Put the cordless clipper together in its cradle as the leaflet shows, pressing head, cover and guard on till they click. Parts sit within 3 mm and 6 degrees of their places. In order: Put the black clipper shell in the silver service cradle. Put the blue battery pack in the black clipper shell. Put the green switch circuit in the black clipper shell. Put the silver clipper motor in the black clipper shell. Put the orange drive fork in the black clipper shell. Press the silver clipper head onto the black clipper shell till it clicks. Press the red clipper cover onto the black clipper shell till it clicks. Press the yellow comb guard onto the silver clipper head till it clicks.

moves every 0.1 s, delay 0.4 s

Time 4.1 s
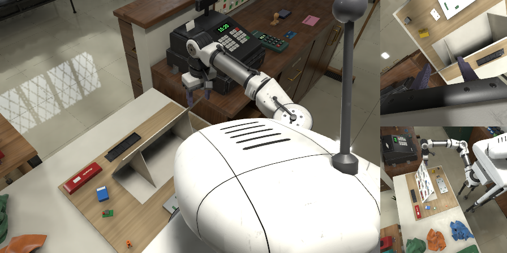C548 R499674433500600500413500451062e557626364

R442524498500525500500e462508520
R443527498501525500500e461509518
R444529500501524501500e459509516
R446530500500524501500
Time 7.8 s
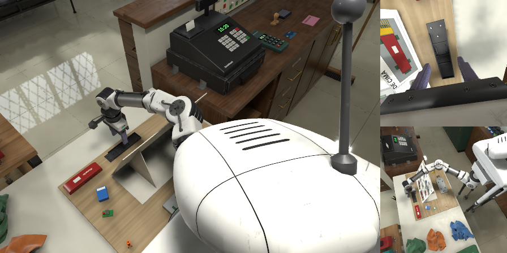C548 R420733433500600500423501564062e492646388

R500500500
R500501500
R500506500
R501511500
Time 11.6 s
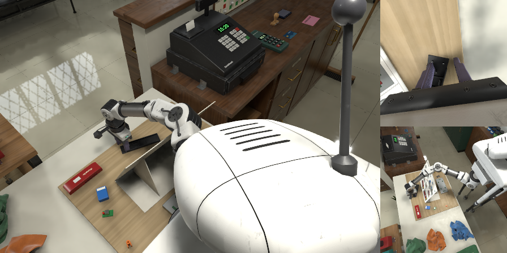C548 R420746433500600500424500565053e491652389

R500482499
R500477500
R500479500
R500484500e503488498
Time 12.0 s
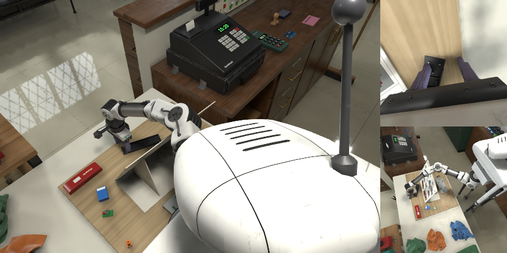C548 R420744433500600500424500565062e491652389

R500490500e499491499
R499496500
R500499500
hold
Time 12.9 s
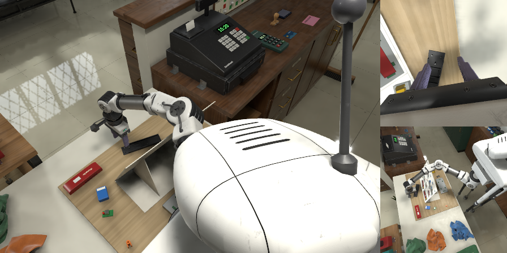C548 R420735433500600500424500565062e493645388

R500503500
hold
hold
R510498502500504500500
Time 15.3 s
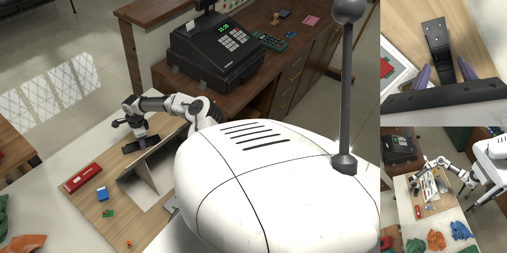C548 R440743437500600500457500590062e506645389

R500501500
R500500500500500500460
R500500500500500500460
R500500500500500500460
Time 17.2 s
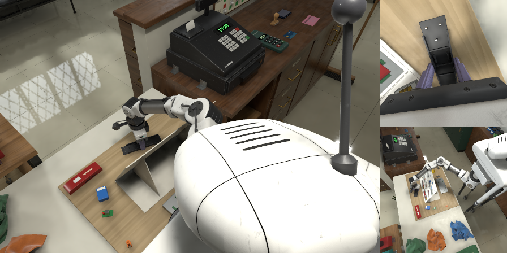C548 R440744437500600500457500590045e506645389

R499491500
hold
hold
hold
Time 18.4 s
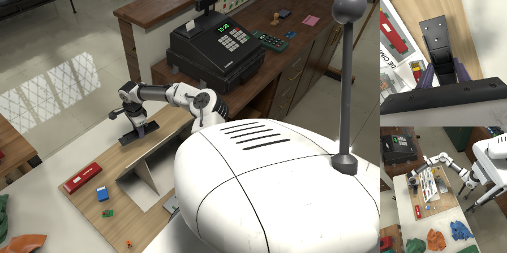C548 R440723437500600501437499578045e509636387

R501468501500475500500
R501475501500480499500
R499486501500488499500
hold
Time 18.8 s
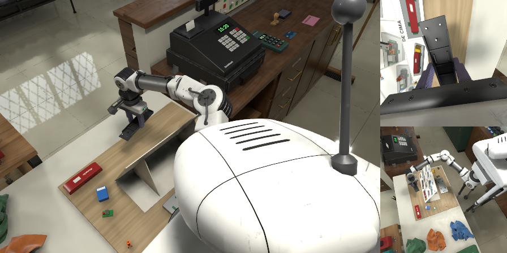C548 R440708437500600501410500544045e512631385

hold
hold
hold
B499503500
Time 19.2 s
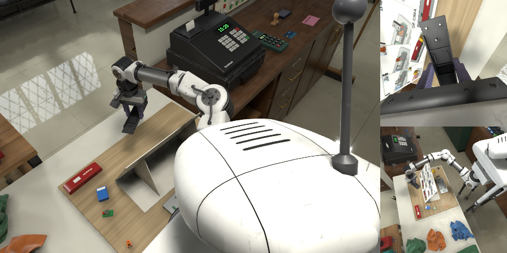C548 R440699437501600501402500520045e513630384

B497507500
B495513500
B493518500
R500499499 B492523500
B490527500
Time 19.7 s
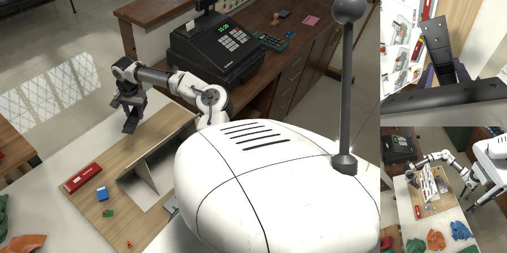C548 R440699436501600501402500521045e513630383

B488531500
B487534499
B487537499
B486539500
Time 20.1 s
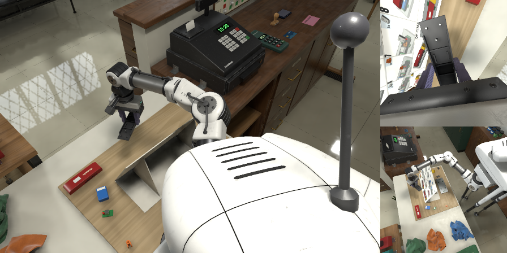C548 R436699426500600501402500521045e509630374

B485541500
B484543500
B484543500
B484543500
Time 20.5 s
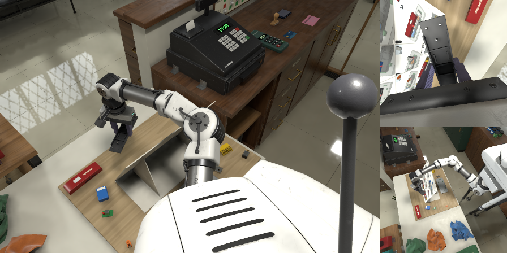C548 R431699411501600501402500521045e504630358

B484542499
B485540499
B486538500
B487535500
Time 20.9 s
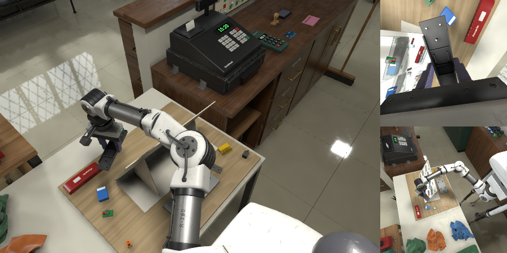C548 R424699392501600501402500521045e497630339

B488532500
B490528500
B491524500
B493520500
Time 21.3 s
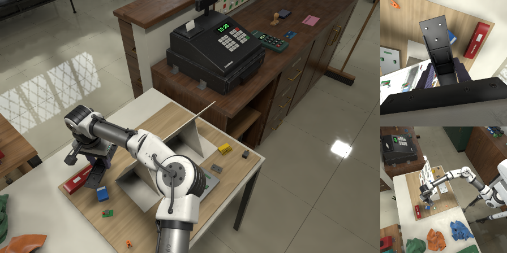C548 R418699375501600501402500521045e491630322

B495515500
B497510500
hold
hold
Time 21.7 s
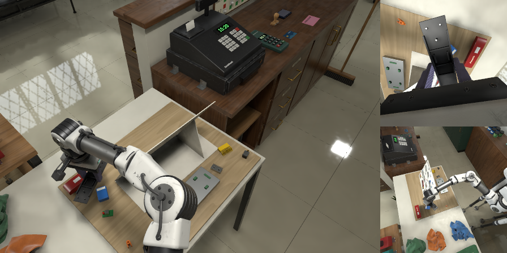C548 R414699364501600501402500521045e487630312

hold
hold
hold
R504505494500493500500
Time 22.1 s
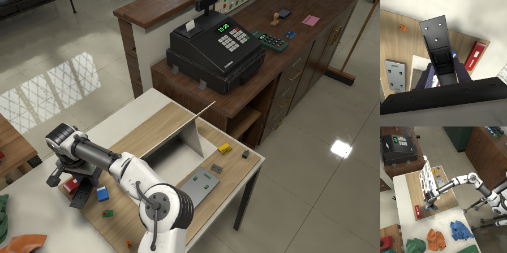C548 R413699362501600501402500521045e486630309

R509512487500486500500
R513519480500479500500
R516523475500474499500e525504496
R521525473500471499500e528504494
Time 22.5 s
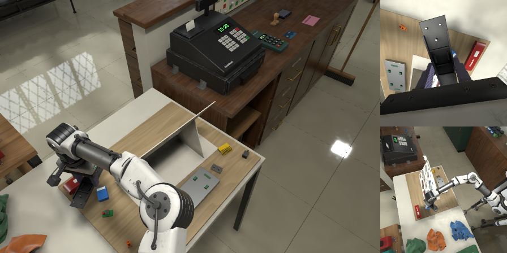C548 R414699362501600501402500520045e486630309

R526524473499469499500e532506492
R532523476499468500500e535508490
R538521482499468500500e538508487
R543519490499468499500e536509486
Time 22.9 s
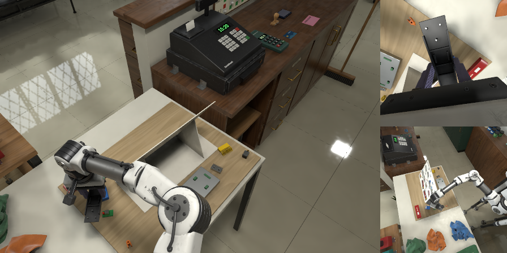C548 R421709351501600502402501481045e498632307

R545516498500468499500e534510485
R544513507500468499500e531510485
R543510513500467499500e525510487
R542508518500467499500e520510489
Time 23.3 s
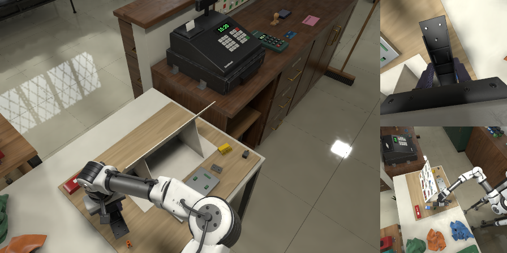C548 R435718344500600501419501442045e510635304

R541508521500468499500e518512490
R541508522500468499500e515510491
R541507521500468498500
R540507522500468498500
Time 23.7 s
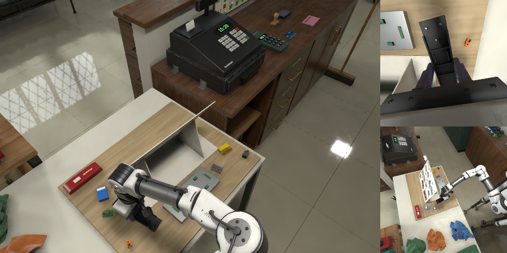C548 R454723348501600502456502410045e524639298

R539507524500467499500
R539508526500467499500e505512498
R539509526500468499500e503511499
R538510526500468499500e500512502
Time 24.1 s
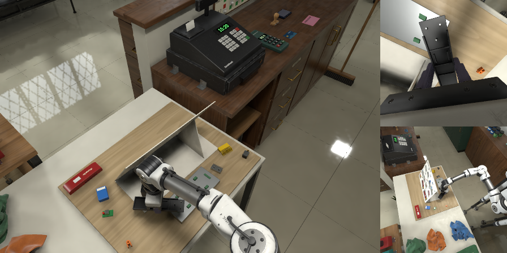C548 R471726358502600502502502400045e531644294

R536510525500470499500
R528512520500475499500
R519513514501480499500
R509512507501488499500
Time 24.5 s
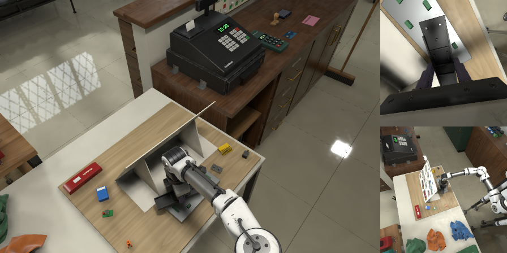C548 R488730369501600502549501413045e534650293

R502509503
R499505501500499500500
R499501500
hold
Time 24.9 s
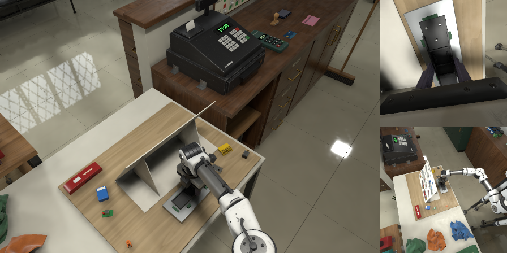C548 R499736377502600502576500435045e533657295

hold
R499500500
R498501500
R498504500
R499507499
R498506498
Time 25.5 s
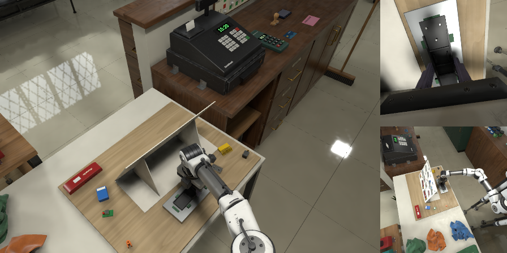C548 R499737377502600503577500436045e532658295

R498504498499500500500
R499503498498500501500
R499504499498500502500
hold
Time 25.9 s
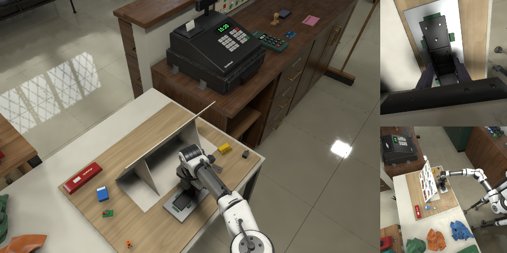C548 R498739377502600502577500436045e532659295

R499501499499500501500
Re500497500
hold
hold
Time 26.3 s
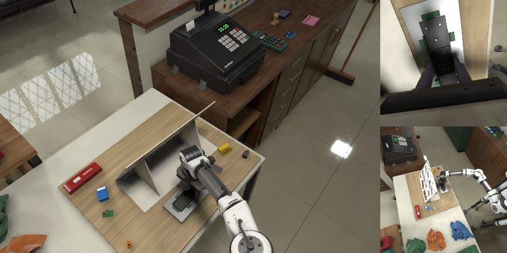C548 R498740377500600500576500436045e532660296

R498501499500500500514
R498501499500500500513
hold
hold
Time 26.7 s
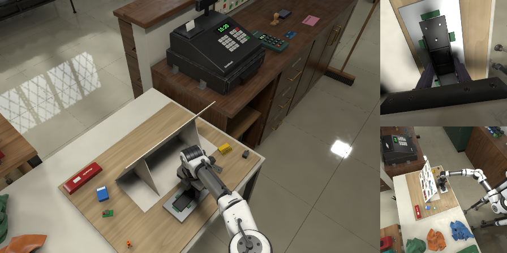C548 R498740377500600500576500436045e531659296

hold
hold
hold
R501500500
hold
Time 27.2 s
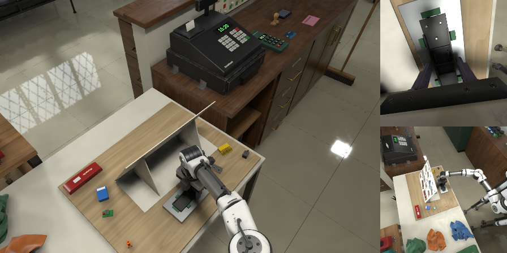C548 R497741377500600500577500436058e531660296

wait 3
R500490499
R500478499500499500500
R499467499500496500500
R498459499499492500500e500476498
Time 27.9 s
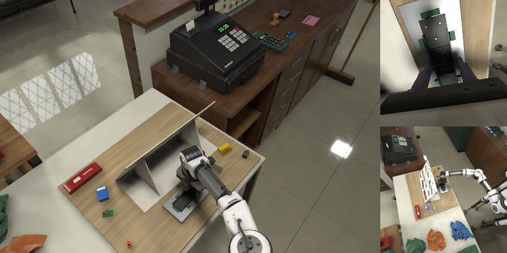C548 R498741377500600500576500436058e532660296

R496449499499489499500e498470498
R494441498500486499503e498469497
R491438495500485499500e498470496
R488438492499485499500e497470494
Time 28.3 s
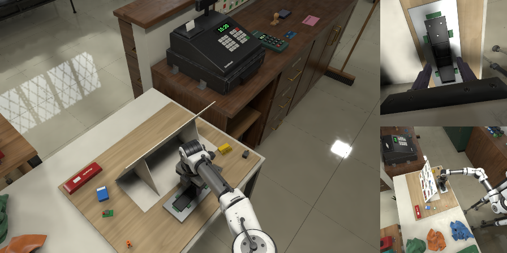C548 R497730376500600500579500439058e533656295

R480443486499485499500e495470495
R471451480499485499495e494473496
R459467474499485499500e494479497
R449484470499485499500e492486501
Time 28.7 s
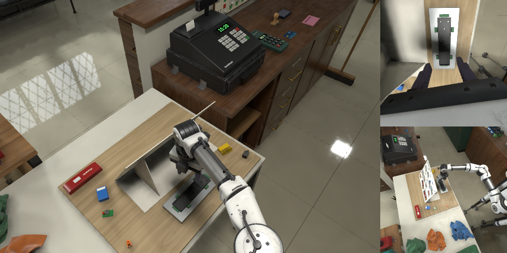C548 R493701374502600500591498459061e532639292

R445503469499485499505e491496506
R444515470498485499500e488502510
R443520473498485500500e483505515
R443521476499486500500e478506518
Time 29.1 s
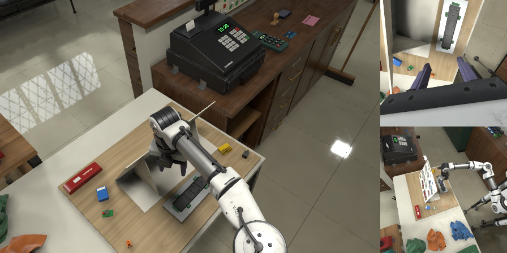C548 R477686363504600500598496481056e529630291

R442523480499485499500e472509522
R442526485499485499500e466513525
R443530497499485500500e458517527
R446533511499485500500e452522527
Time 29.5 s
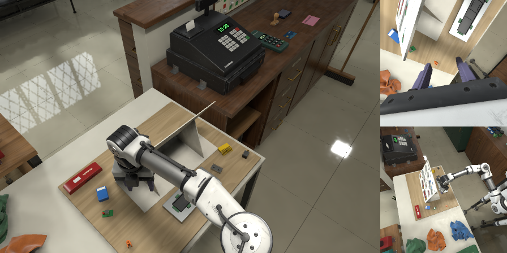C548 R456692352505600499600495500056e525630295

R452533524499485500500e451526524
R459533533499486499500e451527519
R470534541499490500500e452527515
R479534545500494500500
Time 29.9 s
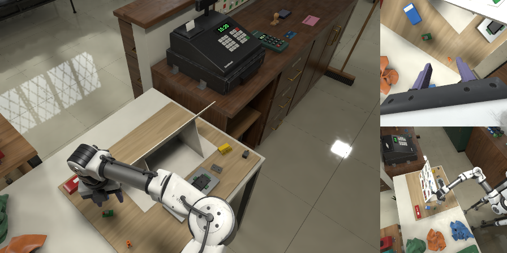C548 R428706348507600499596493526056e504638308

R485534543
R488533537
R492531527
R496527517
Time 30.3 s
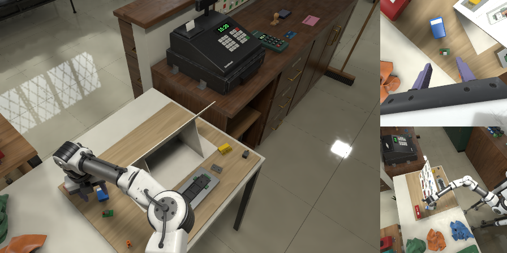C548 R415719362508600498591493540056e487647313

R500519509
R502512504
R501506501
hold
